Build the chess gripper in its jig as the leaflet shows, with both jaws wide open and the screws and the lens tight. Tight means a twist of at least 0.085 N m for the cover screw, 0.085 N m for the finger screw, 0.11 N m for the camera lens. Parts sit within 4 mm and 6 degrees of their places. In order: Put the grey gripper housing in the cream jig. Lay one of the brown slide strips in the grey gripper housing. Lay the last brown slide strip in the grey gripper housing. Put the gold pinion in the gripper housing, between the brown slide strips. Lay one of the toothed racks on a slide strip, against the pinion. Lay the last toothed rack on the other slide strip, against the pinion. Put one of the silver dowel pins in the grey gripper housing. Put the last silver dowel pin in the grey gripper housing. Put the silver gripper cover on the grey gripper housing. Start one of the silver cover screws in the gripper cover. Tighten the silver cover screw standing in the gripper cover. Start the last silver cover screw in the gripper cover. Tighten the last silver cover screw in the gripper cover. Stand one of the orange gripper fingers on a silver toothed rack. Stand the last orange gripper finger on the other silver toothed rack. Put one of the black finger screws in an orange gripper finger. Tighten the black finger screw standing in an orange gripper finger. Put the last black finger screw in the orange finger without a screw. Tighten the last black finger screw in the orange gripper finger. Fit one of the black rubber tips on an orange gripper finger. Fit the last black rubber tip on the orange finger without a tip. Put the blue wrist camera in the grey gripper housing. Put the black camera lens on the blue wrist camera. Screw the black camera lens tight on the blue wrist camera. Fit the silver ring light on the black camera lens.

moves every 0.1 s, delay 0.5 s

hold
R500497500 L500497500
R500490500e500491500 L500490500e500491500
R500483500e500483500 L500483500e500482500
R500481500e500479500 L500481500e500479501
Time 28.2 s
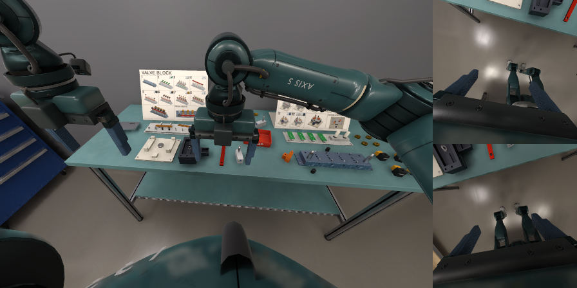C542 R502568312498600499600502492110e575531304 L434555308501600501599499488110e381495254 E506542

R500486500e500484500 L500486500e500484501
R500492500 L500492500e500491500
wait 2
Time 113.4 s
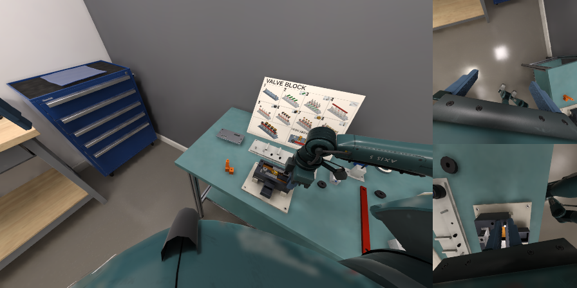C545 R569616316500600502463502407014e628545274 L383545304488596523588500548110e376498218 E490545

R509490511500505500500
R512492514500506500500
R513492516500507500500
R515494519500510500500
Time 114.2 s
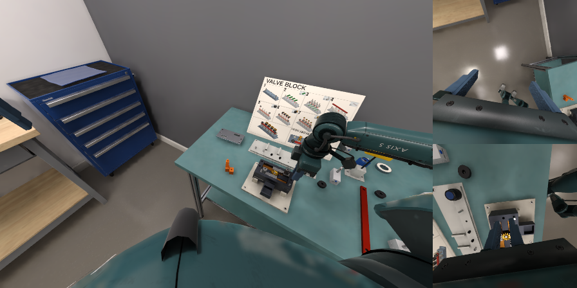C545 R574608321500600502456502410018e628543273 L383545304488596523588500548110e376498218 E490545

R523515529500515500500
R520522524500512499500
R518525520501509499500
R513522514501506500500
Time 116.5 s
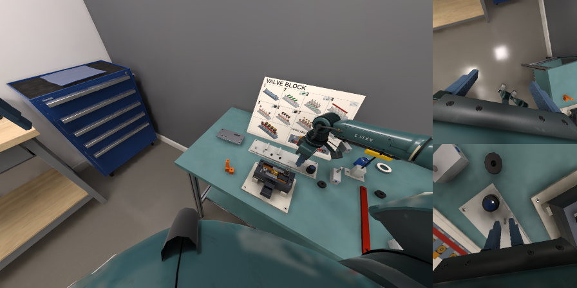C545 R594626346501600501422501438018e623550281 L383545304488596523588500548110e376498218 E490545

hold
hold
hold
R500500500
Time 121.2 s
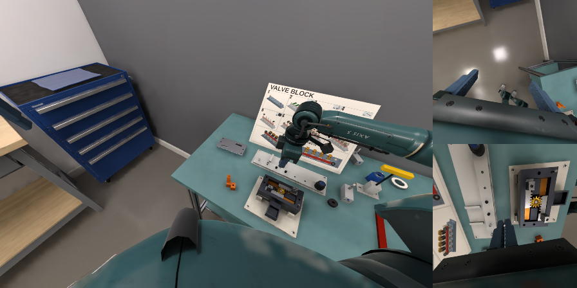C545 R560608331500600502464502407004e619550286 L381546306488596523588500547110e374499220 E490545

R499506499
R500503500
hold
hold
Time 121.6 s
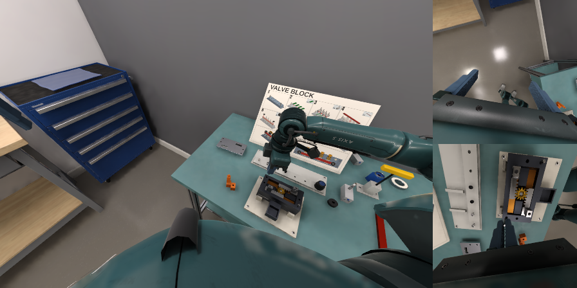C545 R549609327500600502478502403004e614553292 L381546306488596523588500547110e374499220 E490545

hold
hold
hold
hold
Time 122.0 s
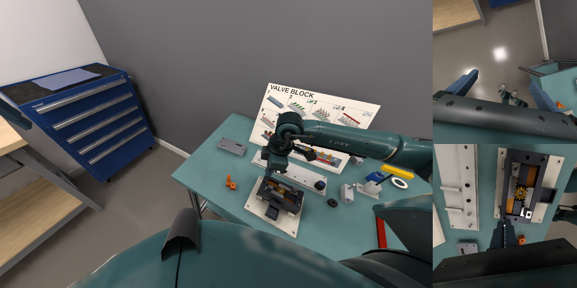C545 R548612326500600502479502402004e613554292 L381546306488596523588500547110e374499220 E490545

R501500500
R501501500
R501502500
R501503500
R501504500
R500505500
R500505500e501498500
R501507500
R501506500
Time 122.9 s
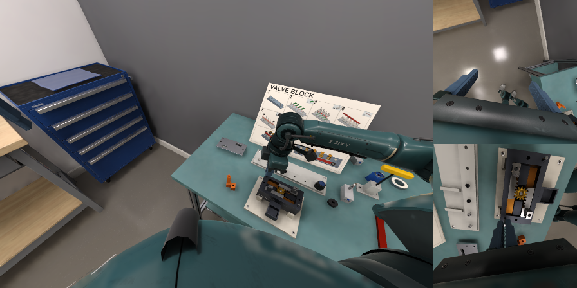C545 R548612326500600502479502402004e614554292 L381546306488596523588500547110e374499220 E490545

R501506500
R501506500
R501506500
R501504500
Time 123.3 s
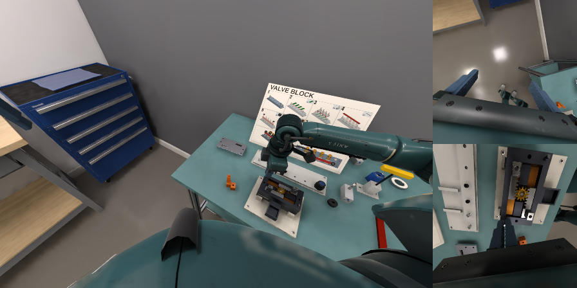C545 R549614326500600502479502402004e614555292 L381546306488596523588500547110e374499220 E490545

hold
R500500500500500500500
hold
hold
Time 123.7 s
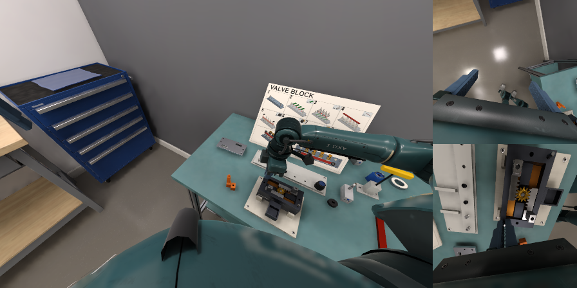C545 R549616326499600502479502402004e614555292 L381546306488596523588500547110e374499220 E490545

hold
hold
hold
R500500500500500500514
R500500500500500500510
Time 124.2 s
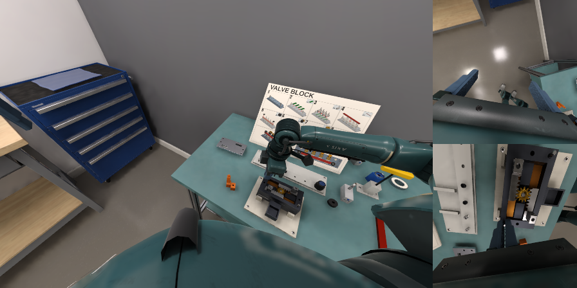C545 R548617326499600502479502402004e614555292 L381546306488596523588500547110e374499220 E490545

hold
hold
hold
hold
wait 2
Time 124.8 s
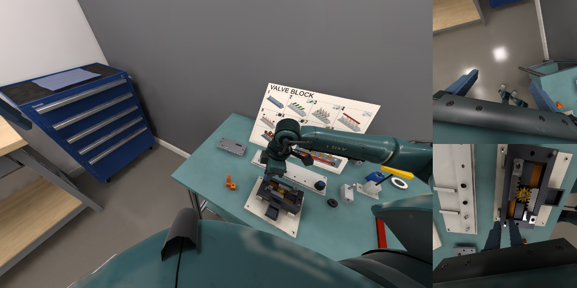C545 R548617326499600502479502402014e614555292 L381546306488596523588500547110e374499220 E490545

R500498500
R500495500
R500490500
R500487501500500500512
R499485504
R497485508500501500536
R493488514500502500500
R489491519500503500540
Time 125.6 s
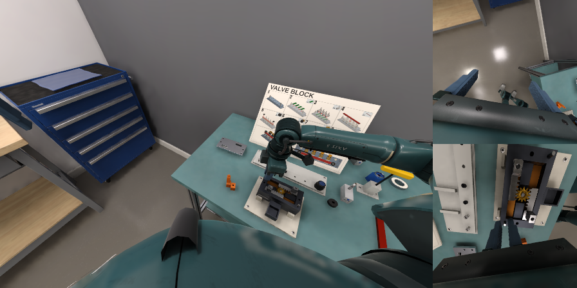C545 R548616326499600502479502402014e614555292 L381546306488596523588500547110e374499220 E490545

R487493524500503500536
R486494528500504500540
R484497533500505500500
R481501537500505500525
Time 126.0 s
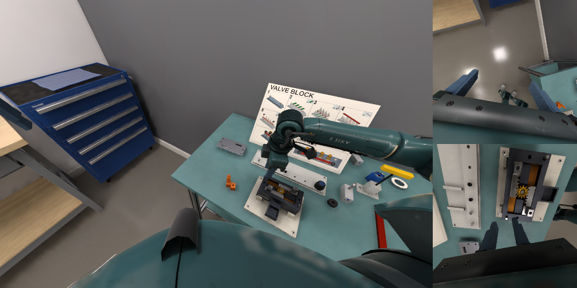C545 R548610328499600502479502402035e613553293 L381546306488596523588500547110e374499220 E490545

R479505541500506500500
R478509544501506500500
R478512544501506500500
R479515542501506500500
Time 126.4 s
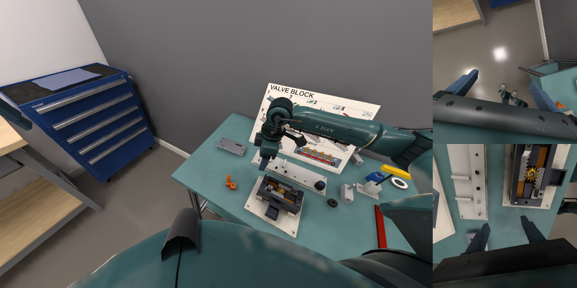C545 R543607336499600502475502403067e606554300 L381546306488596523588500547110e374499220 E490545

R480518539501506500500
R482519536501505500500
R484519531501504500500
R487519525501503500500
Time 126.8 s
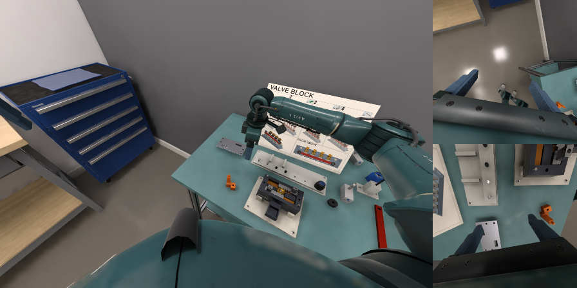C545 R534608355499600501466501406096e592556310 L381546306488596523588500547110e374499220 E490545

R490515518501502500500
R494509511
R497504505
hold
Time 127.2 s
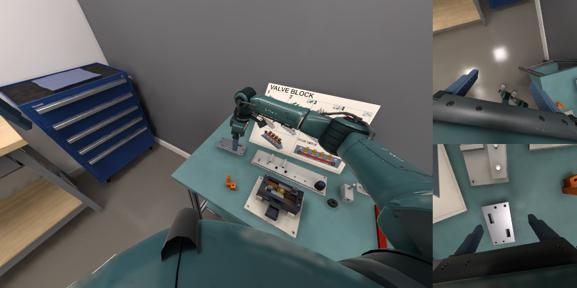C545 R525615371500600501458501409096e575558317 L381546306488596523588500547110e374499220 E490545

hold
hold
hold
hold
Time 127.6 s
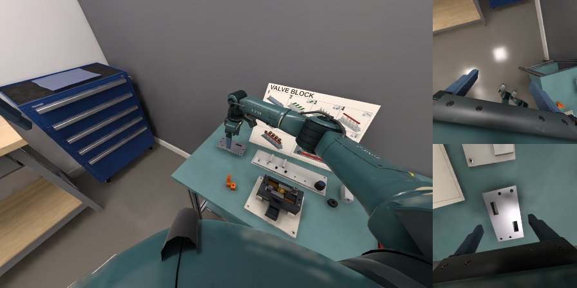C545 R521621379500600501455501411096e563559319 L381546306488596523588500547110e374499220 E490545

hold
R500503500
R499507499
R499513498
R499517498500501499500
R500517499
R500514499
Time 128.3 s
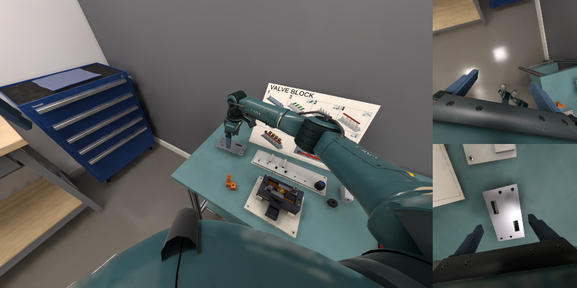C545 R521622380500600502455501411096e563559319 L381546306488596523588500547110e374499220 E490545

R500509499
R499505500
hold
hold
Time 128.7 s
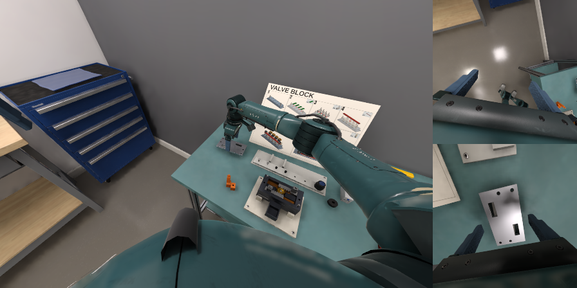C545 R520627379500600502455501411096e561561319 L381546306488596523588500547110e374499220 E490545

R500500500500500500460
R501500500500500500460
R500500500500500500460
R500500500500500500460
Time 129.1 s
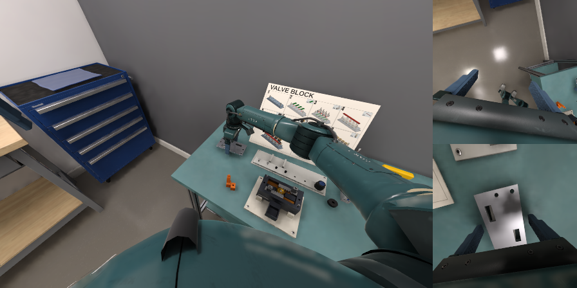C545 R520631379500600502454502411096e560563318 L381546306488596523588500547110e374499220 E490545

R500500500500500501490
R500500500500500500490
R500500500500500500490
hold
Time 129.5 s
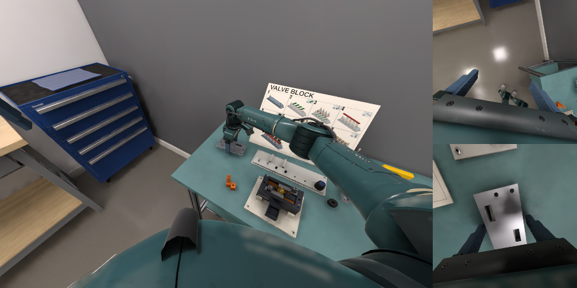C545 R520631379500600502454502411082e560563318 L381546306488596523588500547110e374499220 E490545

hold
hold
hold
R500494499
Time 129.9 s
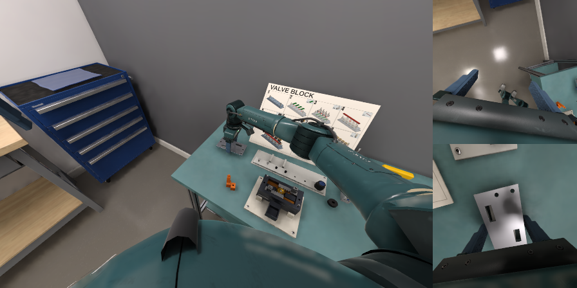C545 R520631379500600502454502411076e560563318 L381546306488596523588500547110e374499220 E490545

R499487497
R498473492
R497463486
R497460481
R497464478
R495468477
R493471475
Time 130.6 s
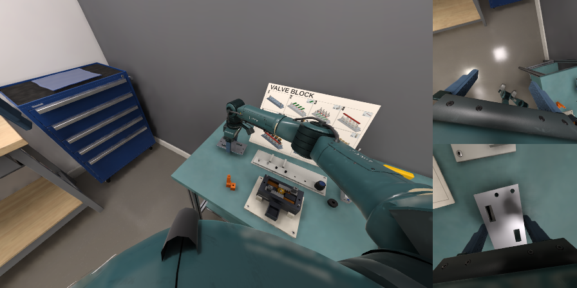C545 R520629378500600502454502411075e562562318 L381546306488596523588500547110e374499220 E490545

R493476473
R494482471
R495492473
R496501478
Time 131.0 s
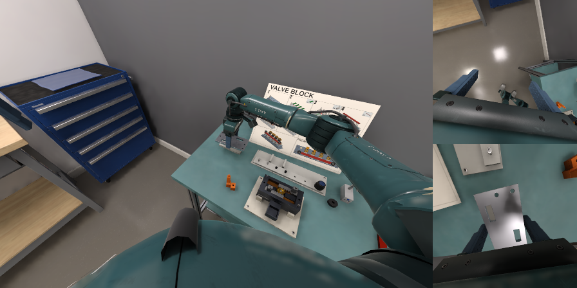C545 R519614371500600502454502411075e571557318 L381546306488596523588500547110e374499220 E490545

R497503487
hold
hold
hold
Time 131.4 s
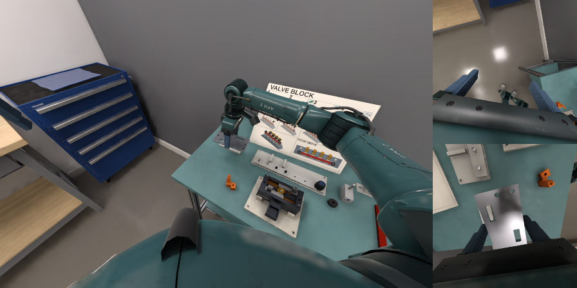C545 R516603360500600502454502411075e576555317 L381546306488596523588500547110e374499220 E490545

B500500496
B500500486
B500500471
B500500456
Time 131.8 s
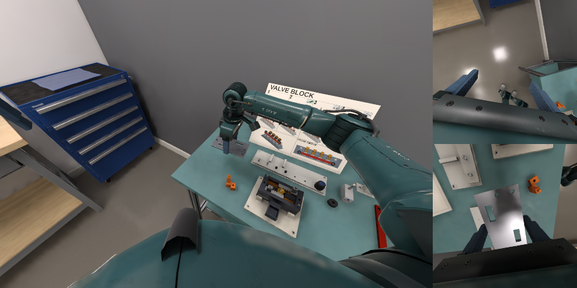C545 R515604353500600502454502411075e578556317 L381546306488596523588500547110e374499220 E490545

B499500444
B499500436
B500501430
B500501428
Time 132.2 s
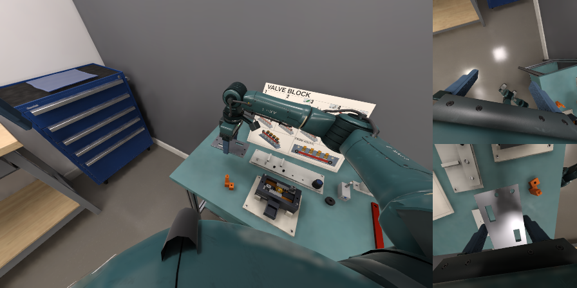C545 R516604353500600502453502412075e578556317 L382546308488596524589500546110e374499220 E490545

B499500430
B499500434
B500500443
B500500455
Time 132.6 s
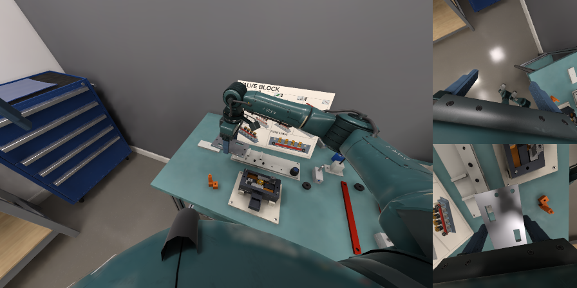C545 R520605352500600502452502412075e580558315 L385548308488596524589500545110e376501219 E490545

B500500469
B500500484
hold
hold
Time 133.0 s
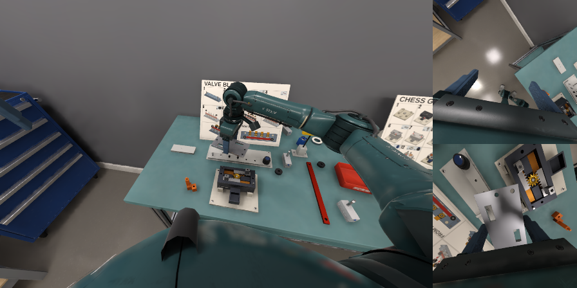C545 R521606351500600502451501413075e580558314 L385548309488596524590500544110e375501220 E490545

hold
hold
R500499498500499500500
R497497488500495500500
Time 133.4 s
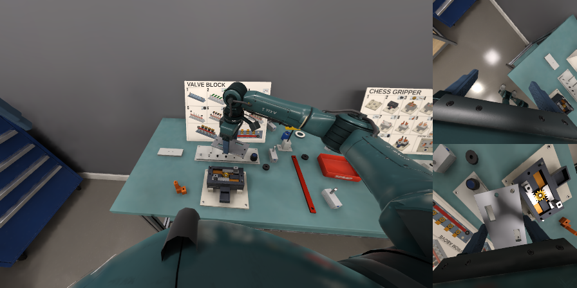C545 R515605353500600502456501410075e579557317 L382547303487596523587500549110e376500217 E490545

R495495476500490500500
R494497467500485500500
R493501462500481500500
R494506462499482500500
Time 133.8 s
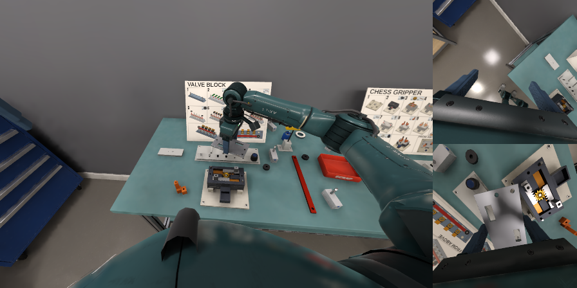C545 R515605353500600502456501410075e579557317 L382547303487596523587500549110e376500217 E490545

R495509465499484500500
R496511473499489500500
R497512482500493500500
R498511492
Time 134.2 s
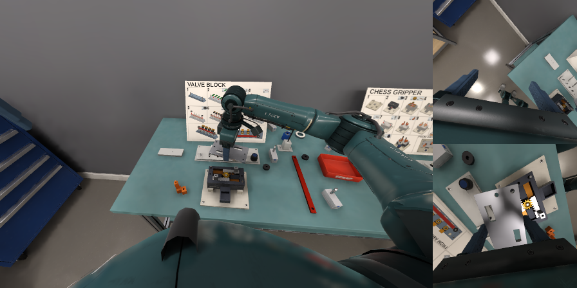C545 R513604342500600502472502404075e581557316 L382547303487596523587500549110e376500217 E490545

R500507498
R500503499
hold
R500500500
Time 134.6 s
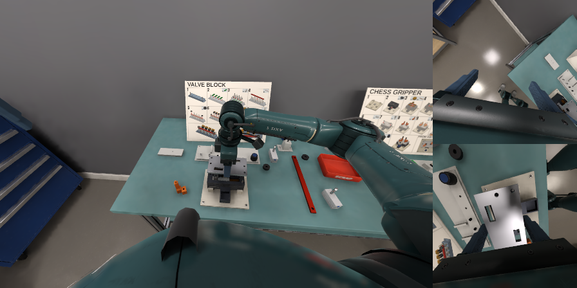C545 R511608329499600501493501400075e583560315 L382547303487596523587500549110e376500217 E490545

hold
hold
hold
hold
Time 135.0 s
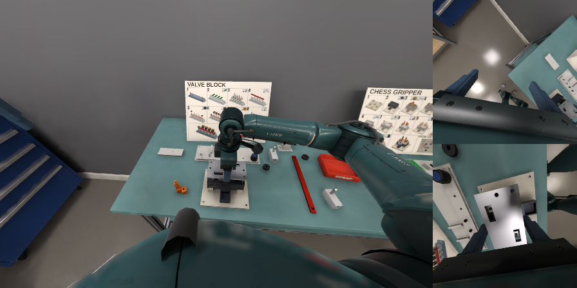C545 R511611328499600502494502400075e583562314 L382547303487596523587500549110e376500217 E490545

R500500501
R499502502
R498504502
R499505502
R500505501
R500505500
R500499500
hold
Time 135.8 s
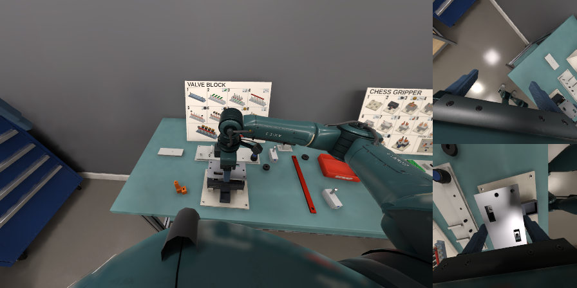C545 R511612328499600502494502400075e583562314 L382547303487596523587500549110e376500217 E490545

hold
hold
hold
hold
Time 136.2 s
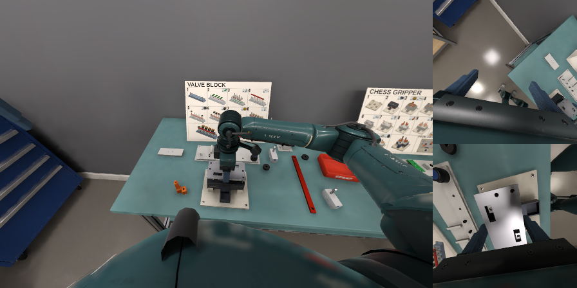C545 R510613329500600502494502400075e582563314 L382547303487596523587500549110e376500217 E490545

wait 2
R500499499
hold
R500500499
R499501499
R499501499
R499501499
hold
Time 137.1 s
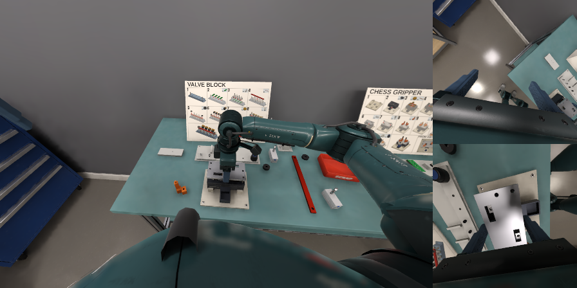C545 R510613328499600502494502400075e583563314 L382547303487596523587500549110e376500217 E490545

R500500500
hold
R500501499500499500500
R500503499
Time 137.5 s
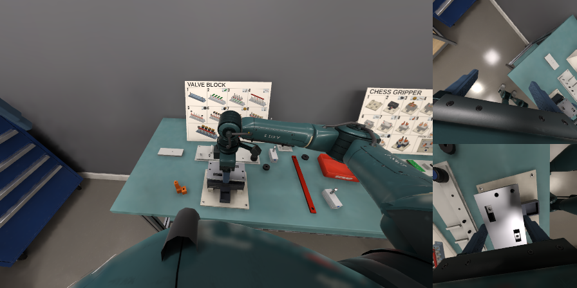C545 R510614328499600502494502400075e582563314 L382547303487596523587500549110e376500217 E490545

R500505499
R500505499
R500505499
R500505499
R500506499
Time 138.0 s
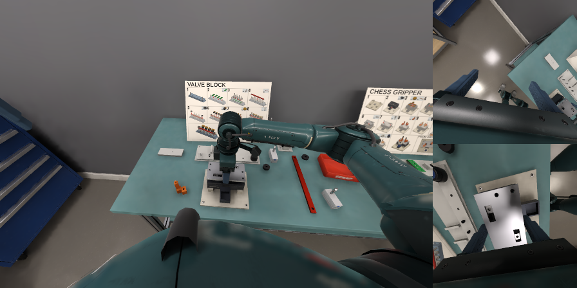C545 R510614328499600502495502400075e582563314 L382547303487596523587500549110e376500217 E490545

R500507500
R500499500499500499500
hold
hold
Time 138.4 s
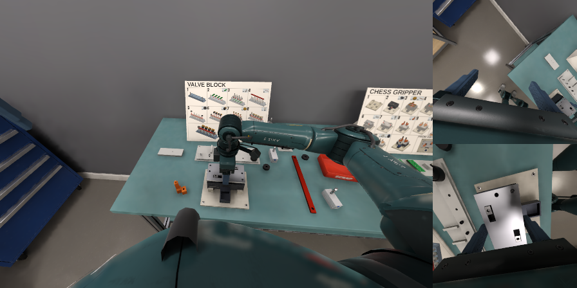C545 R510616328499600502495502400075e583564313 L382547303487596523587500549110e376500217 E490545

hold
hold
hold
R500499500499500500500
